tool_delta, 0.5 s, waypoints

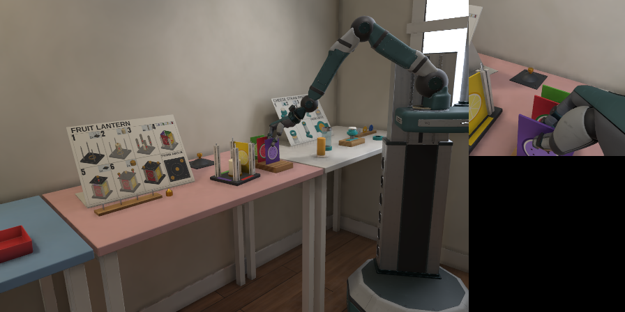R 150 324 1525, -40 85 -35, -66 0 75, 0, tips 15 38 126, 21 53 127, 4 53 126. Base. Camera 437, -1 24 97, 100 4 0

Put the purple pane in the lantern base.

R542500433500500500500t501509496i499494497m500497498 B500500500
